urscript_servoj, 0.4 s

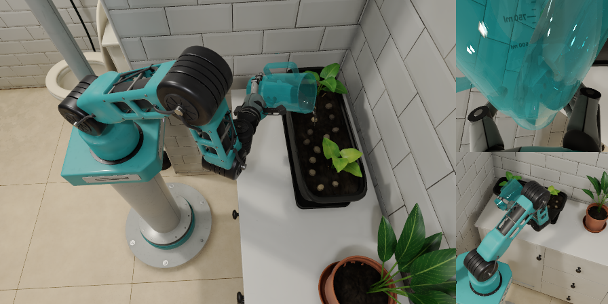R joints 27 51 128 -75 3 67, 471 97 183, 39 88 -27, 26 -38 -89, 77, tips 0 -46 122, 19 46 123, 0 46 123, -19 45 123. Camera 361 -487 861, -1 49 -87, 100 -4 -3
servoj([0.4757, 0.8960, 2.2258, -1.3004, 0.0604, 1.1719])
rq_move(69)
set_thumb([0.000, -0.046, 0.122])
set_index([0.019, 0.046, 0.123])
set_middle([0.000, 0.046, 0.123])
set_ring([-0.019, 0.045, 0.123])

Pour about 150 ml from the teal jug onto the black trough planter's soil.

servoj([0.4767, 0.8944, 2.2222, -1.3087, 0.0680, 1.1950])
rq_move(105)
set_thumb([0.000, -0.016, 0.118])
set_index([0.019, 0.029, 0.123])
set_middle([0.000, 0.026, 0.122])
set_ring([-0.019, 0.025, 0.122])
